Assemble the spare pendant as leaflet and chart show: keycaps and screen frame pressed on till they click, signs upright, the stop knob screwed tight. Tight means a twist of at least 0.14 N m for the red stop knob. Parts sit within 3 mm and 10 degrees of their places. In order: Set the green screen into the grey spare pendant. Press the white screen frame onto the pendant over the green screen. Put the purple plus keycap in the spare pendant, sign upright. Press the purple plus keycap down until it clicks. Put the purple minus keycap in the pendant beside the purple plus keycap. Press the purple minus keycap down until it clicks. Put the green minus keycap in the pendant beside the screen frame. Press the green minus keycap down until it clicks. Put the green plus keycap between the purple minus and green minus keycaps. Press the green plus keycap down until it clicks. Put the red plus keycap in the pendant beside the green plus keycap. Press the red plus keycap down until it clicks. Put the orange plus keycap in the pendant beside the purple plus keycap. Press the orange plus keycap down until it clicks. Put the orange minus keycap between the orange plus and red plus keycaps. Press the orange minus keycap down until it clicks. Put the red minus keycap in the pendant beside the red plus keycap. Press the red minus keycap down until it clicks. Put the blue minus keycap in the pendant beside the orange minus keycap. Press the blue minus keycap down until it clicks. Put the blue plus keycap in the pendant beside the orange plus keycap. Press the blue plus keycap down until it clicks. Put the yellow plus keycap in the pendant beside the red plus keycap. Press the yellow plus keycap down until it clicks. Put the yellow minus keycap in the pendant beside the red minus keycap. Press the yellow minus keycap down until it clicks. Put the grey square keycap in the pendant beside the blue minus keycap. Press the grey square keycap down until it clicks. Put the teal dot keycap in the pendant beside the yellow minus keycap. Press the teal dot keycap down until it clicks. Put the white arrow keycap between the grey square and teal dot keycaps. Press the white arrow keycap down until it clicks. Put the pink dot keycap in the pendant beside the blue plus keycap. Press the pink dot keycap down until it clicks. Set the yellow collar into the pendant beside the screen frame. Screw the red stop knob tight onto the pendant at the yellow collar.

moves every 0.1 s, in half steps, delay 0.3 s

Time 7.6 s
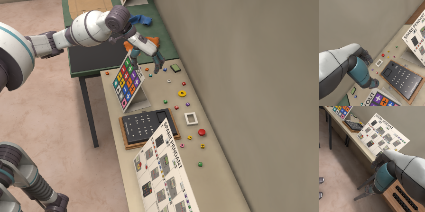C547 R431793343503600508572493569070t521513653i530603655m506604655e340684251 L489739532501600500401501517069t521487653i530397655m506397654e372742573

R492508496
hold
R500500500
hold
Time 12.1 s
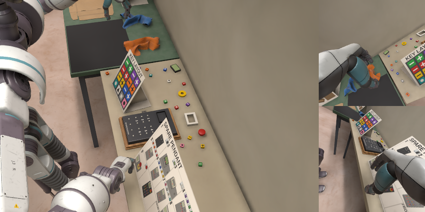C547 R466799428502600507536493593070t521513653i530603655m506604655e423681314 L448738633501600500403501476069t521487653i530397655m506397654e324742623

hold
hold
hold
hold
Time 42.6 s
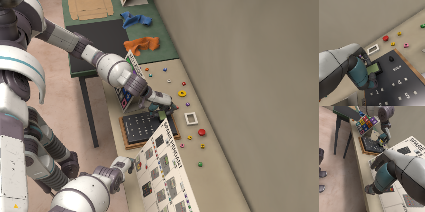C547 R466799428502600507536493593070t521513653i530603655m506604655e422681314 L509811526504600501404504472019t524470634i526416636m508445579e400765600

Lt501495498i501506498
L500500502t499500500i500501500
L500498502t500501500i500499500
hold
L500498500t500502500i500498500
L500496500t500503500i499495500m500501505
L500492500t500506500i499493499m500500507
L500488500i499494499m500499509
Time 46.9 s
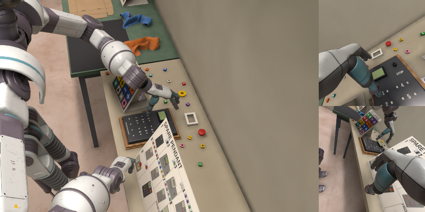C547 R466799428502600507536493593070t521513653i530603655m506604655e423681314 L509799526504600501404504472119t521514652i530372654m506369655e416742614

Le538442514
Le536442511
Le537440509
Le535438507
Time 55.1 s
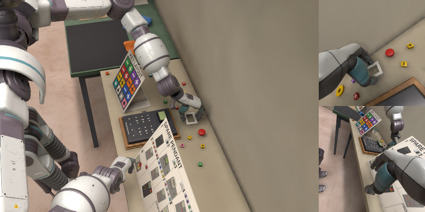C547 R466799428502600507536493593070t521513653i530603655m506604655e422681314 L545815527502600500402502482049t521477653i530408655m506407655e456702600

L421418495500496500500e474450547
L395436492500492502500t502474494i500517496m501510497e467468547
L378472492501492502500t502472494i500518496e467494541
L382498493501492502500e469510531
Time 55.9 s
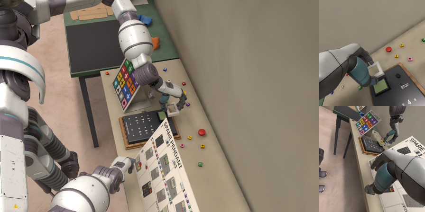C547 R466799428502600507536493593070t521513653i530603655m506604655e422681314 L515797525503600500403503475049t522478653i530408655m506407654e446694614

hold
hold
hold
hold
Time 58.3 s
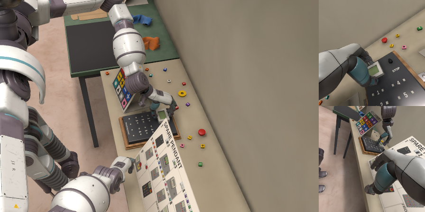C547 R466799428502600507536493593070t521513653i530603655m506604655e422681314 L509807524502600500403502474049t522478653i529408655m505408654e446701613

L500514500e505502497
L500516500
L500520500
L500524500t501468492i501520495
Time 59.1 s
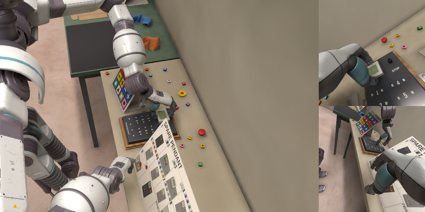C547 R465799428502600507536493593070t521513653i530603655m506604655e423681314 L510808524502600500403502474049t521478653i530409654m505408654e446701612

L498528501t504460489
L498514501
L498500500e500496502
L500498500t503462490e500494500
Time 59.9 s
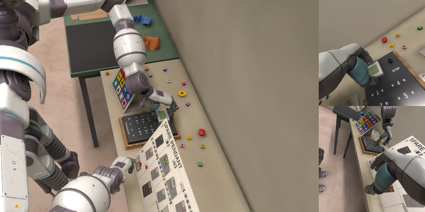C547 R466799428502600507536493593070t521513653i530603655m506604655e423681314 L510808524501600500403502474049t522478653i530409654m506408654e446701613

Lt500492499i500505499m500503499
Lt500501500i501500500m501500500
Li500499500m500499500
Li500499500m500499500
L498502500t500499500i500499500m500499500
Lt500502500i500497500m500497500
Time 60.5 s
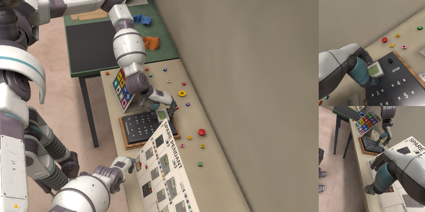C547 R466799428502600507536493593070t521513653i530603655m506604655e422681314 L510808524502600500403502474054t522481653i530407655m506406655e446700613

Lt500506500i500493500m500493500
Lt500509500i500490500m500490500
Lt500506500i500493500m500493500
Lt500502500i500497500m500497500
hold
L500500500
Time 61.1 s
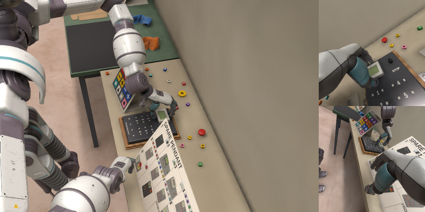C547 R466799428502600507536493593070t521513653i530603655m506604655e422681314 L510808524502600500403502474069t522487653i530398655m506398655e446700613

L500494500
L500482500
L500464500
L498452500e499470510
L498466500e500474506
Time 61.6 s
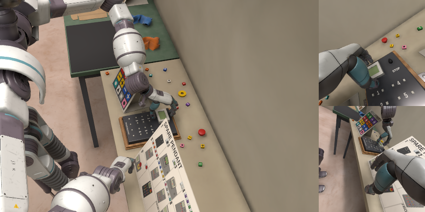C547 R466799428502600507536493593070t521513653i530603655m506604655e422681314 L510806524502600500403502474070t522488653i530397655m506397655e446700613

L500488500
hold
hold
L500500500
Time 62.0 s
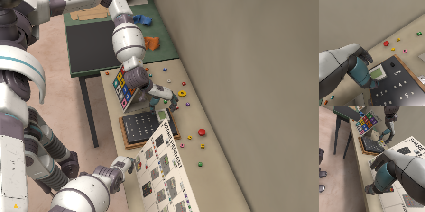C547 R466799428502600507536493593070t521513653i530603655m506604655e422681314 L509799524502600500403502474070t522488653i530397655m506397655e446695614

Lt500503501i499496501m500506498
Lt499511501i496487501m500522487
Lt500519500i494480500m501545462
Lt500521498i493481498m502541452
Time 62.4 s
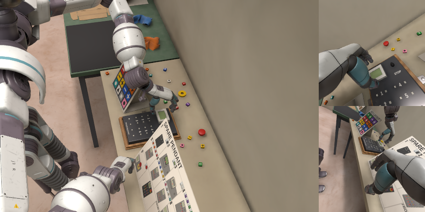C547 R466799428502600507536493593070t521513653i530603655m506604655e422681314 L510800524502600500403502474071t522488653i530397655m506397655e446695614

Lt500516498i495487497m502523455
Lm501506475
Lm501501489
hold
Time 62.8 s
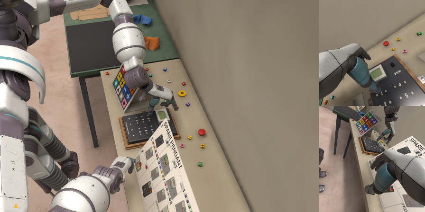C547 R466799428502600507536493593070t521513653i530603655m506604655e422681314 L510800524502600500403502474079t521508653i523374654m507443611e446695614

L500500502t500494502i500502501
L502494507t500490502i500505502m500500499
L504484516500502500500t500488501i500508502
L511466538500504500500t500488500i500510501
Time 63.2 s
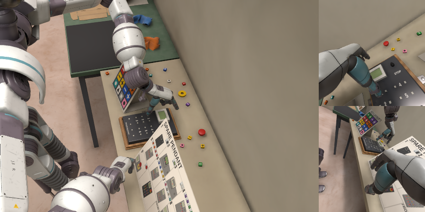C547 R466799428502600507536493593070t521513653i530603655m506604655e422681314 L509800524502600500403502474084t521513652i522370653m509446594e446695614

L517452562501506502500t500490499i500510500e466450543
L520442583501506502500t500491500i500510500e454438552
L519442589501508502500t500491500i500510500e445438554
L517446595500508502500t500491497i499510500e434444556
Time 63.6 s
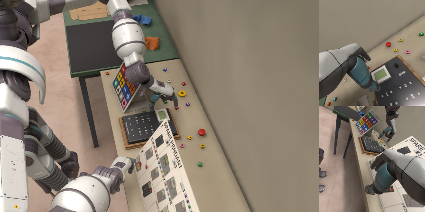C547 R466799428502600507536493593070t521513653i530603655m506604655e422681314 L512793531501600501403502477063t521498653i522383655m509446593e442690620

L512452598500510502500t501489490i500510494e429450554
L505460602500510502500t502489484i501510488e423456553
L500466605498510501500t503491483i503510483e419462550
L494474608496510501500t502493489i503509486e414470546
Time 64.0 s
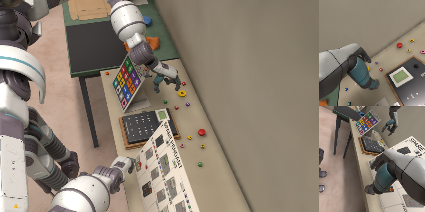C547 R466799428502600507536493593070t521513653i530603655m506604655e422681314 L515783548500600501402501482047t522487652i521394655m509446593e433680628

L485486610495510503500t500493495i502509492e413478544
L477496608495512503500t499492499i501509498e412484540
L471506606495512503500t500494500i501505500e408502537
L468514603494514500500t500494500i500505500e405516534
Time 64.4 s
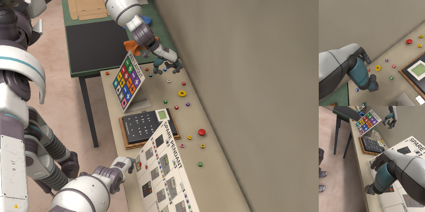C547 R466799428502600507536493593070t521513653i530603655m506604655e422681314 L514777572499600500400499490026t524474634i525410635m509446593e411671641

L461524599494516500500t500498500i500504500e411516527
L455534596494516500500e414522522
L454536592494518499500t500499500i500502500e421520517
L449548586495520497500t500502500e429524513
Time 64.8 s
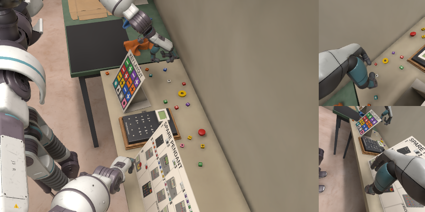C547 R466799428502600507536493593070t521513653i530603655m506604655e423681314 L507780593498600496400498501015t524467634i526417635m509446593e393673648

L447554579497522495500t501498498i501505498m500500498e440518510
L452548566498522493500t501500500i500500499m499500500
L458546553500522494500t500498499i500501499m499500500
L464544545500520494500t500499501i500498501m500500501e467528502
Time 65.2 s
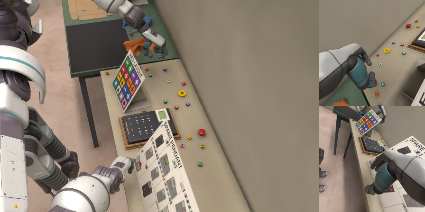C547 R466799428502600507536493593070t521513653i530603655m506604655e422681314 L497789611499600493401500515014t524467633i526420635m509446592e378677650

L466542537500520494500i500499501e463540501
L465546532500522494500e463544499
L468542529500522492500e469540498
L468542527499522489500e474536498
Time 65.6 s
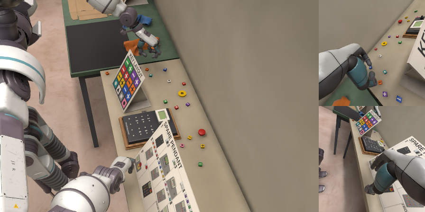C547 R466799428502600507536493593070t521513653i530603655m506604655e422681314 L489798621503600492404505529012t524465633i526420635m508446593e371682651

L467548523499522487500
L467548523499524487500
L467552523499524487500
L472552520499522487500
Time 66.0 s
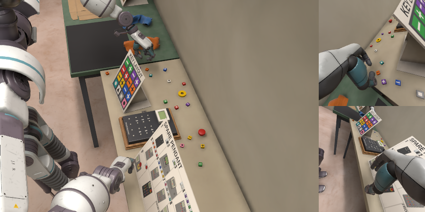C547 R466799428502600507536493593070t521513653i530603655m506604655e422681314 L482807626508599491411511544012t524465633i526419635m508446593e365690650

L478546513499518489500e492544492
L488530505e495530495
L496516501e497516497
Le500508498
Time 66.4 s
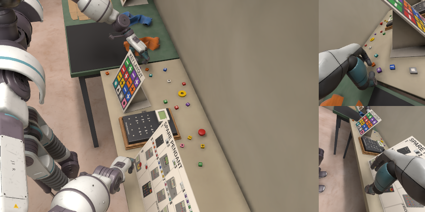C547 R466799428502600507536493593070t521513653i530603655m506604655e422681314 L477817630515598489420519557012t524465633i526419635m508446593e363699649

L500500500
hold
hold
hold
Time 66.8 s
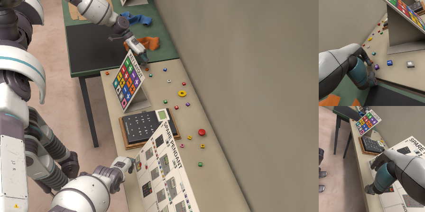C547 R466799428503600507536493593070t521513653i530603655m506604655e422681314 L477818630516598489421519558012t524465633i526419635m508446593e362701648

hold
L502500500
hold
hold
hold
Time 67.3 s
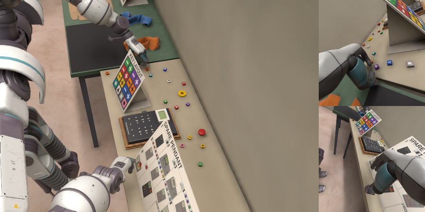C547 R466799428502600507536493593070t521513653i530603655m506604655e422681314 L476819630515598489421519558012t524465633i526419635m508446593e362701648

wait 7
L499500498
L498500493
L496502491
L496502491e492508498
L499502489
L499502489
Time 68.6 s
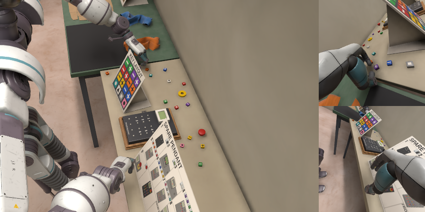C547 R466799428502600507536493593070t521513653i530603655m506604655e422681314 L476819630515598489421519558012t524465633i526419635m508446593e362701648

L499502489
L498502491
L498502491
L496500491
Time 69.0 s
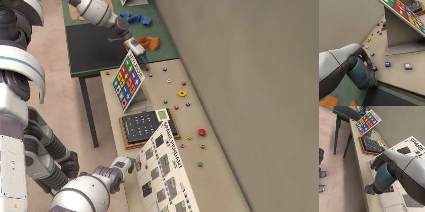C547 R466799428502600507536493593070t521513653i530603655m506604655e422681314 L476819628515598489421519558012t524465633i526419635m508446593e361702648

L496504491
L499506496
L500510498
L502510500
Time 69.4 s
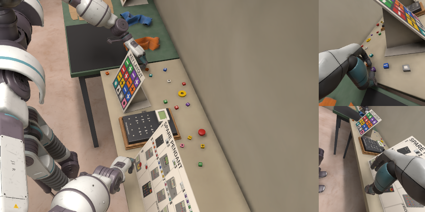C547 R466799428502600507536493593070t521513653i530603655m506604655e422681314 L475820626515598489421519558012t524465633i526419635m508446593e360702648

L500512500
L500512500e497516497
L500512500
L500500500
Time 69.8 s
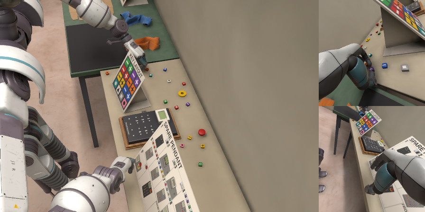C547 R466799428502600507536493593070t521513653i530603655m506604655e422681314 L475822625515598489421519558012t524465633i526419635m508446593e361703648

L502494499
hold
hold
hold
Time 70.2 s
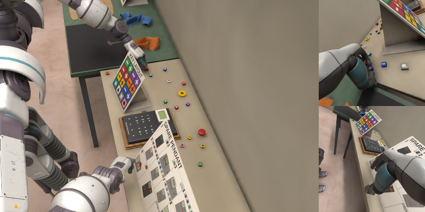C547 R465799428502600507536493593070t521513653i530603655m506604655e423681314 L475822625515598489421519558011t524464633i526419635m508446593e360705648

hold
L500498500
hold
hold
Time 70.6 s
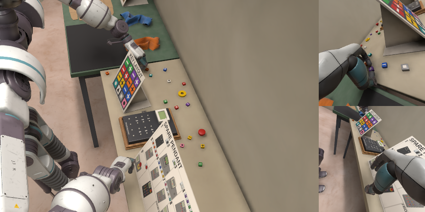C547 R466799428502600507536493593070t521513653i530603655m506604655e423681314 L475822625515598489421519558012t524465633i526419635m508446593e360705648

hold
hold
hold
L498502500
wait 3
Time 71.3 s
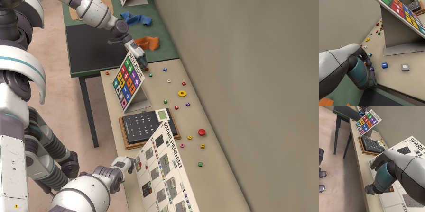C547 R466799428502600507536493593070t521513653i530603655m506604655e423681314 L475822625515598489421519558012t524465633i526419635m508446593e360704648

L500498502500498498500t500497500i500503500
Lt500496500i500505500
Lt500496500
L500498500t500497500i501505500
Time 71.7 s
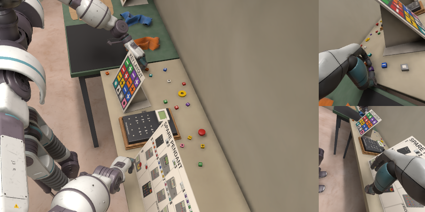C547 R466799428502600507536493593070t521513653i530603655m506604655e423681314 L475822625515598489421519558012t524465633i526419635m508446593e360705648

Li501505500
Lt500498500i501505500
Lt500497500i500502500
Lt500498498i500502498m500500499
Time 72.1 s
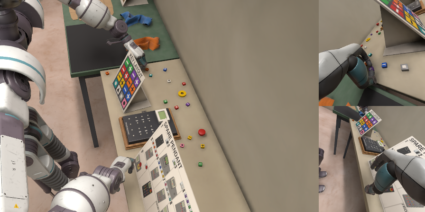C547 R466799428502600507536493593070t521513653i530603655m506604655e423681314 L475822625516598489420520557004t524460634i527426635m508446593e359704648

Li500503498m500500497
Lt501496498i501505498m500500496
Lm500500496
Lt501495498i501505498m500500496
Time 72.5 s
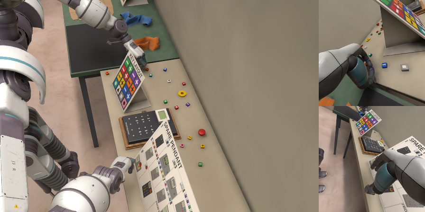C547 R466799428502600507536493593070t521513653i530603655m506604655e423681314 L475821625516598489420520557003t524460633i527427635m508446592e359704648

Lt501494498i501506498m500500496
L500494500t501493497i501506497
L500488500i501507497m500500497
L502480499t501492497e501480504
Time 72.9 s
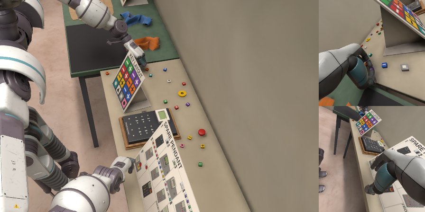C547 R466799428502600507536493593070t521513653i530603655m506604655e423681314 L475821625516598489420520557003t524460633i527428635m509446586e359704648

L506470493t501491496i501508496m500499497e501476504
L517440480
L526414461500498500500
L534396447500496498500t501489495i502510495m500500498
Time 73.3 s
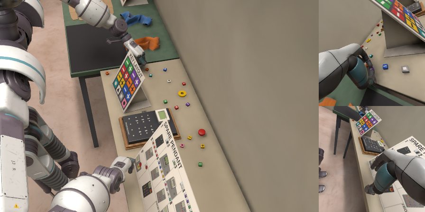C547 R466799428502600507536493593070t521513653i530603655m506604655e422681314 L476817625517598489420520557003t524460633i527428636m509445583e359701648

L540390438500494498500
L542394430499494498500
L544398424499492498500m500500498
L540408421499490498500
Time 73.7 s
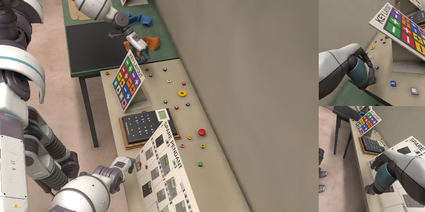C547 R466799428502600507536493593070t521513653i530603655m506604655e422681314 L482798615518598490419520555003t524460633i527428636m509445581e358692650

L540412423499488498500
L532424423498488500500
L528434422498486500500
L524444420499484498500e521520497
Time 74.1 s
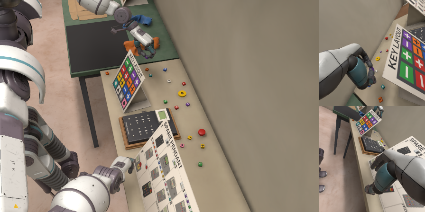C547 R466799428502600507536493593070t521513653i530603655m506604655e422681314 L491778600520598491416522549003t524460633i527428636m509445579e360687651

L522448411499480498500e524542494
L519454400498476500500e537550491
L518460387498472500500
L515472376498468500500
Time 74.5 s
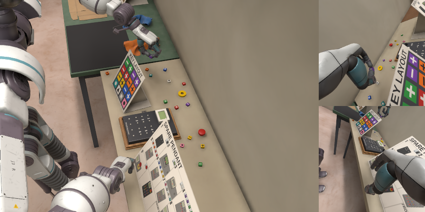C547 R466799428502600507536493593070t521513653i530603655m506604655e422681314 L496766583521597493411522539003t524460633i527428636m509445579e364691650

L510492369500464500500
L505508367500460498500
L500528370500462500500e617612437
L495548373500464500500e615616420
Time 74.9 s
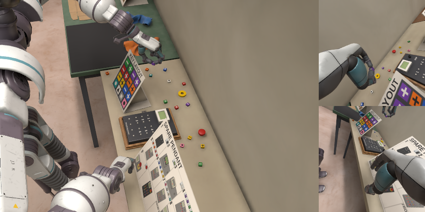C547 R466799428502600507536493593070t521513653i530603655m506604655e422681314 L499760559522597496404523519003t524460633i527428636m509445579e379704646

L493566381500468502500e604620407
L491582388501472502500e586618398
L490598401503476503500e567610399
L492604409503480503500e547598403
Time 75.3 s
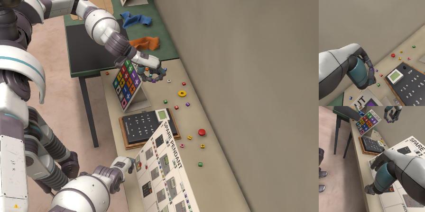C547 R466799428502600507536493593070t521513653i530603655m506604655e422681314 L499766536523597499403523496003t524460633i527428636m509445579e396721636

L493614422501484504500e529586410
L495616431501488502500e516574420
L495604447503492503500e508558436
L495588462e502542453
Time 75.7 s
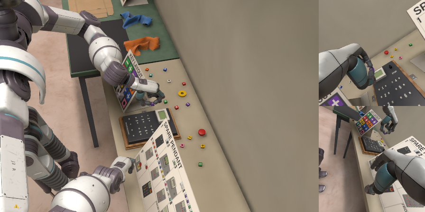C547 R466799428502600507536493593070t521513653i530603655m506604655e422681314 L497788515520598503405521478003t524460633i527428636m509445579e411748612

L497560479
L498534491500500500500
L500512498
hold
